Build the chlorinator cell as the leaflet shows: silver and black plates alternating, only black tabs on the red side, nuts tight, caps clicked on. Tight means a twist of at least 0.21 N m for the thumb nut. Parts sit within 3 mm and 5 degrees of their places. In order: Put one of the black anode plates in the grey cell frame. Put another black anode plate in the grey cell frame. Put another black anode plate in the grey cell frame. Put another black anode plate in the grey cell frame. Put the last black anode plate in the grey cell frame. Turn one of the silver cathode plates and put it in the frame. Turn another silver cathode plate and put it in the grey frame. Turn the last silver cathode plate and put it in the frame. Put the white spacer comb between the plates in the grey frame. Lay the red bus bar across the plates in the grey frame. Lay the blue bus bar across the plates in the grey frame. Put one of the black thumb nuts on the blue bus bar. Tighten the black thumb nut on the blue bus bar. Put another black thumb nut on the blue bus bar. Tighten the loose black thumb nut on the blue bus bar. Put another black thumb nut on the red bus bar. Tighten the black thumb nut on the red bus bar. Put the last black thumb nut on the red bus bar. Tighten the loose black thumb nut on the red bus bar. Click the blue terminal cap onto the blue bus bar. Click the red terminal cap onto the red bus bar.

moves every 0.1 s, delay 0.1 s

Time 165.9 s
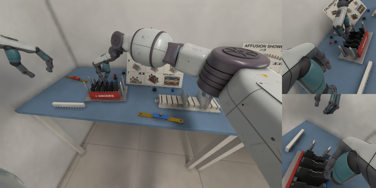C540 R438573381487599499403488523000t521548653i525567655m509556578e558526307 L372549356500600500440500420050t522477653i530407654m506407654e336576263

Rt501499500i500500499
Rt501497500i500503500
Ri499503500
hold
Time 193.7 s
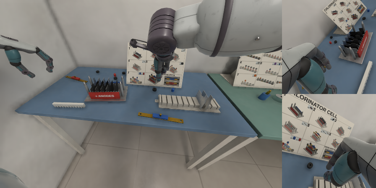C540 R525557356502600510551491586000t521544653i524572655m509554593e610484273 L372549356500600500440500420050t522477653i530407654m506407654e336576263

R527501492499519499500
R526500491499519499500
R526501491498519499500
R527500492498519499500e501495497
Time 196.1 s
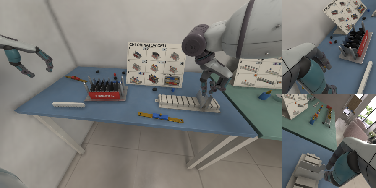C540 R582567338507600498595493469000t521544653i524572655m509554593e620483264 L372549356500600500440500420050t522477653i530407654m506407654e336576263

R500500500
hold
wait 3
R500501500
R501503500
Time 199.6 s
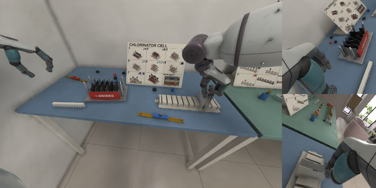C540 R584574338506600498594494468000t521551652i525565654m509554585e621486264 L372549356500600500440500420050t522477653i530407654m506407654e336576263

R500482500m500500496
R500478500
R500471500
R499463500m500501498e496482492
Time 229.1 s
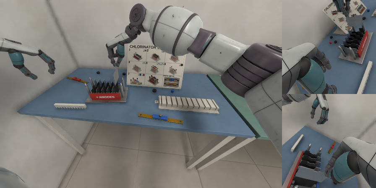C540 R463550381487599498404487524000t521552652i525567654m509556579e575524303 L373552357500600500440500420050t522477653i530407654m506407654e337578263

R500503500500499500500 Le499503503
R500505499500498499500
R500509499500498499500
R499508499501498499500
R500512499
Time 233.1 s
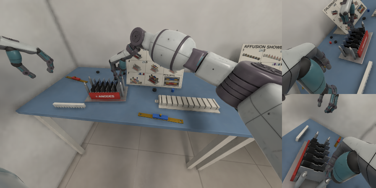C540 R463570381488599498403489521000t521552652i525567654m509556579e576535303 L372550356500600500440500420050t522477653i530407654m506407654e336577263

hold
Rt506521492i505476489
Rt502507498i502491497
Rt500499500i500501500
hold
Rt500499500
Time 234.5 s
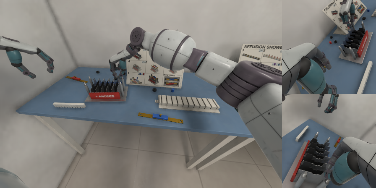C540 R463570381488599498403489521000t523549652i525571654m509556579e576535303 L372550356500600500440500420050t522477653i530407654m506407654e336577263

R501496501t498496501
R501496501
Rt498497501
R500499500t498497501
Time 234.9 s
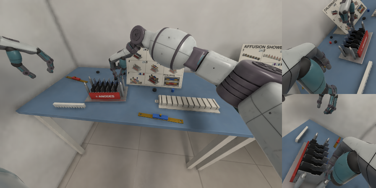C540 R463568381488599498403489521000t522548652i525570654m509556579e576534303 L372550356500600500440500420050t522477653i530407654m506407654e336577263

hold
hold
R499495500 L503503498500497500500t500499500i500501500m500501500e500507501
R498489501t499499500 L506507495500494500500t500495500i500504500m500505500
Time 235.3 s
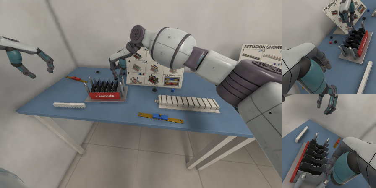C540 R463568381488599498403489521000t521547653i525570654m509556579e576534303 L372550356500600500440500420050t522477653i530407654m506407654e336577263

R498481501t500499500m500500502 L510513492500491500500
R500472501i500501501m500498505 L512514491500488500500i500504500m500505500
R505473499m500498509 L514518489500486500500i500501500m500501500
R510478499t501499500m500499505e504486498 L514518490500486500500t500490498i500506499m500503499e500511481
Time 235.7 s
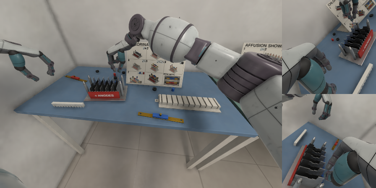C540 R462557381488599498403489521000t520545653i525571655m509555582e575529303 L377554353500600500453500412041t522473653i530412654m506412654e337581260

R517489501i500501500m500500503 L514518490500486500500t500499500i500501500m500501500e496505477
R523499501m500500506 L513518490500487500500t500496500i500503500m500502500
R527505500 L514519489500487500500t499504501i500498501m500499501
R528504500 L514519490500487500500
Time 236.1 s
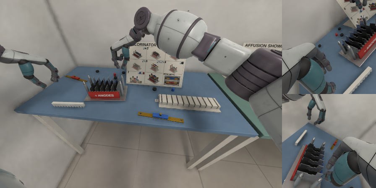C540 R470554380488599499403489521000t521545653i525572655m509554590e579526302 L382561349500600500471500404034t522469653i530414654m506414654e337584252

R528504500e518502493 L514518490500486500500
R527503501m500500501 L513518490500486500500t500501500
R522502501 L511521490500488500500
R516504501 L508525492500491500500
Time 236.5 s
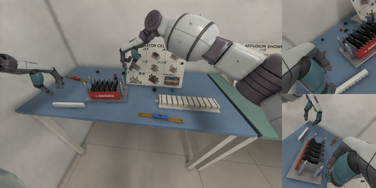C540 R481556381488599499403488521000t521545653i525572655m509554593e587529299 L388570345500600500490500400038t521471653i530413655m506413655e338590247

R508503501 L505528497
L502528499
L500524500500500500500
L500517500
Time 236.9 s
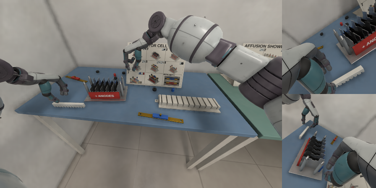C540 R484557381488599498403488521000t521545653i525572655m509554593e589530298 L389581343500600500496500400038t521471653i530413655m506413655e341596241

L500509500
hold
hold
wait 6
L500502500t500497500i500505500m500504500
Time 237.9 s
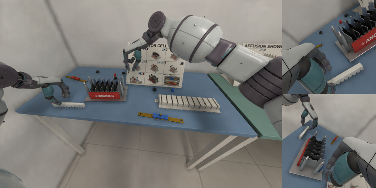C540 R484557381488599498403489521000t521545653i525572655m509554593e589530298 L389584343500600500496500400038t521471653i530413655m506413655e342598238

L500505500t500495500i500506500m500505500
L500508500m500505500
L500509500t500498500m500501500
L500509500t501492498i500506498m500503499
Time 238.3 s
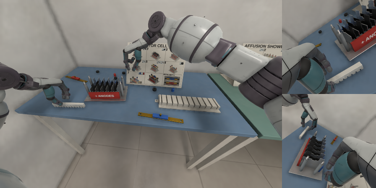C540 R484557381488599498403489521000t521545653i525572655m509554593e589530298 L389586343500600500496500400028t521467653i530419655m506417655e343599237

L500510500t500499500i501500500m500501500
L500510499500499500500t500497499i500503499m500502499
L499509499t499503501i500497501m500500501
L500507499
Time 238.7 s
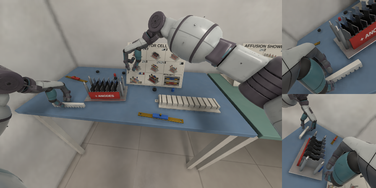C540 R484557381488599498403489521000t521545653i525572655m509554593e589530298 L389590343500600500497500400023t522463652i530421654m506419654e344601234

L501506499
Lm500500499
L500501500m500500499
hold
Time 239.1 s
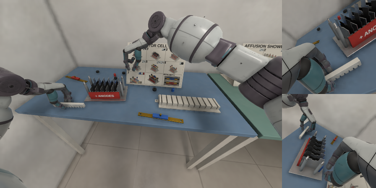C540 R484557381488599498403489521000t521545653i525572655m509554593e589530298 L389592343500600500497500400026t521466653i530419655m506419654e344602233

hold
Lt500496500i500504500m500503500
Lt500495500i500506500m500504500
Li500506500m500504500
Lt500496500i500506500m500504500
Lt500496500i500506500m500504500
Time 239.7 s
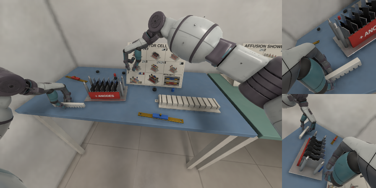C540 R484557381488599498403489521000t521545653i525572655m509554593e589530298 L389592343500600500497500400018t521461653i530424655m506422654e344602233

Lt500496500i500506499m500504500
Lt500501500i500501499m500504500
Lm500504500
Lt500498499i500502499m500499500
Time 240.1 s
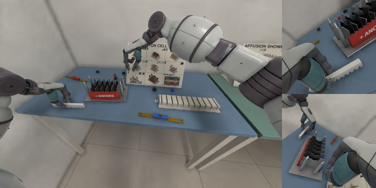C540 R484557381488599498403489521000t521545653i525572655m509554593e589530298 L389592343500600500497500400012t521460654i530428655m506427654e344602233

Lt501485496i500509498m500502499
Lt503473491i499517494m500506497
Lt504466487i499522491m500511495
hold
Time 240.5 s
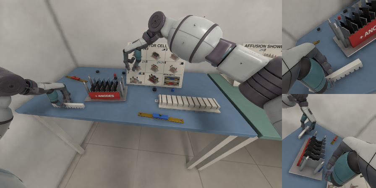C540 R484557381488599498403489521000t521545653i525572655m509554593e589530298 L389592343500600500497500400010t521458653i530429655m506427654e344602233

L500499500i500523490e498503505
L500496501
L501491501
L501485501
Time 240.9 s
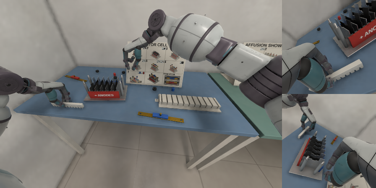C540 R484555380488599498403489521000t521545653i525572655m509554593e589529298 L389590342500600500497500400008t521457653i532430655m505427654e344601234

L501480500
L500473500
R500500500 L500468501
L500466500
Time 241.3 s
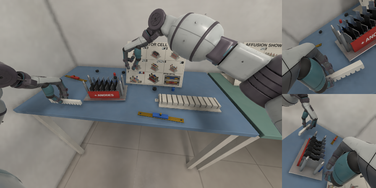C540 R484555381488599498403489521000t521545653i525572655m509554593e589529298 L389582343500600501497501400008t521458653i533430654m505427654e341597239

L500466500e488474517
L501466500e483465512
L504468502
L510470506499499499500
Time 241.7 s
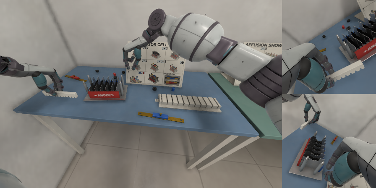C540 R484555380488599498403489521000t521545653i525572655m509554593e589529298 L390568343500600500497500400008t521458653i533430654m505427654e336587246

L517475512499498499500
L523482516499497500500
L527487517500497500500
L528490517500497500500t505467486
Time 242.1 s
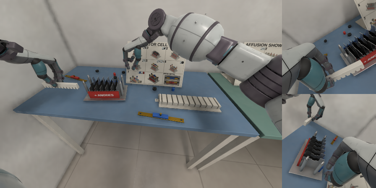C540 R484555380488599498403489521000t521545653i525572655m509554593e589529298 L396558347500600499500499400008t521458653i533430654m505427654e333573256

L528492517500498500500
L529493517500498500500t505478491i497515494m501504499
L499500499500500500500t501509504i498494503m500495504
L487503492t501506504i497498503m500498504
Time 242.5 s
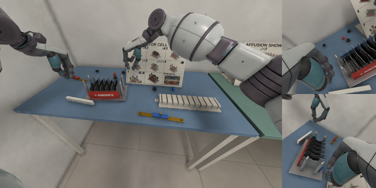C540 R484555380488599498403489521000t521545653i525572655m509554593e589529298 L408554354500600498503498400000t521445649i532437652m506436651e331558266

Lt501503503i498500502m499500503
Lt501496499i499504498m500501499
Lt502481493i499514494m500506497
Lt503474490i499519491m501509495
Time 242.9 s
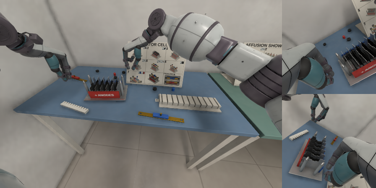C540 R484555380488599498403489521000t521545653i525572655m509554593e590529298 L404555352500600499503499400000t521450653i530435655m506434654e332563264

Lt502483493i499512495m501509495
Lt501501501i499490503m501511486
Lt499533505i496463505m502515465
Lt498551503i494447501m501511454
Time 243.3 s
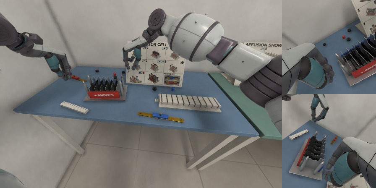C540 R484555380488599498403489521000t521545653i525572655m509554593e589529298 L404555352500600499503499400000t521447652i530434655m507439650e332563263

Lt497550500i494449496m501499456
Lt502534497i494469494
Lt502520497i496485496
Lt502513497m500498497
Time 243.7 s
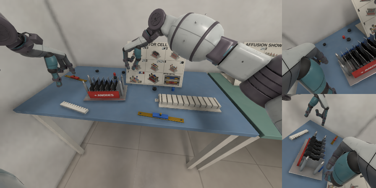C540 R484555380488599498403489521000t521545653i525572655m509554593e589529298 L404555352500600499503499400069t520500655i524375655m508447596e331563263

Lt500508498
hold
hold
hold
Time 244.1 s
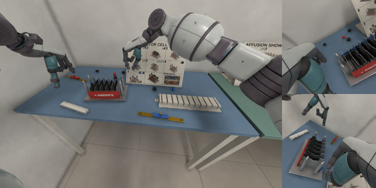C540 R484555380488599498403489521000t521545653i525572655m509554593e589529298 L404555352500600499503499400084t522513652i522372653m508445593e331563263

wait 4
L499503498500502500500t500493502i500503501
L499507495500505500500t500489501i500506501
L498512490500508500500t500487501i500509501
L496516487500510500500t500488500i500510500
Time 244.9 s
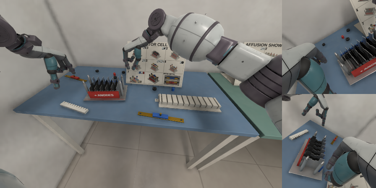C540 R484555380488599498403489521000t521545653i525572655m509554593e589529298 L404556351500600499499499400077t521508653i522376654m508445593e332565262

L496518486501510500500t500490500i500510500
L497518486501511500500t500489500i500510500
L497517486500511500500t500490498i500510499
L497518486500511499500t500490493i500511493
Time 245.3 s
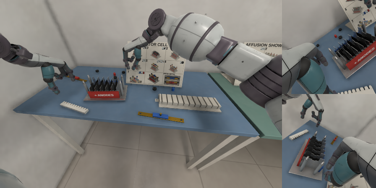C540 R484555380488599498403489521000t521545653i525572655m509554593e589529298 L403563345500600500485500401056t522494653i522389655m508445593e334576255

L496520487500510499500t502489485i501511488
L496522488500509500500t502490482i502510484
L497523491499507500500t502493487i503509487
L499525495499505500500t501496494i502503493
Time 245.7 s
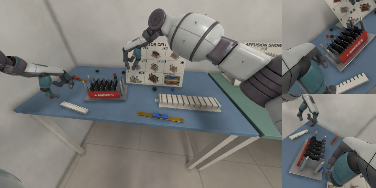C540 R484555380488599498403489521000t521545653i525572655m509554593e589529298 L401571340500600501471501404033t523479640i523405643m508445593e337587246

L499526498t500496498i501503497e505513481
L499526499t500497499i500500499
L499522500t500493498i500505498m501500498
L500516499t500501500i500502500m501500500
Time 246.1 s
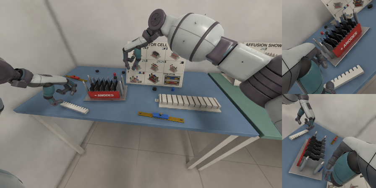C540 R484555381488599498403489521000t521545653i525572655m509554593e589529298 L401582339500600500466500406026t524474633i525410635m508445593e339593239

L500508500t500499500i500501500
Lt500502501i500499501
hold
Lm499500500
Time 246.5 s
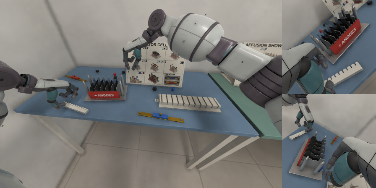C540 R484555381488599498403489521000t521545653i525572655m509554593e589529298 L401586338500600500466500406024t524472633i525411635m509445593e340595236

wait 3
L500505500t500499500i500501500
L499510500t500496499i500503499m500500498
L499513500t500499500i500501500m501500500
L498513500501500500500m500500501
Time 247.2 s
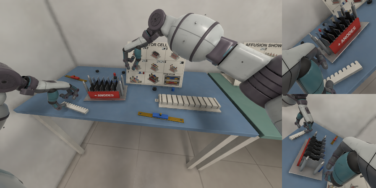C540 R484555381488599498403489521000t521545653i525572655m509554593e589529298 L400588338500600500466500406021t524471633i525413635m508445592e341596235

L499513500
L500513500
L499513501
L499512502
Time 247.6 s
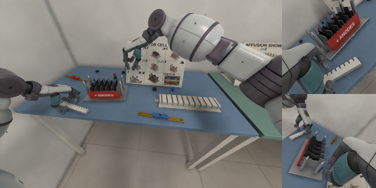C540 R484555381488599498403489521000t521545653i525572655m509554593e589529298 L400594339500600500466500406022t524471633i525413635m508445593e342599231

L499508501
hold
hold
hold
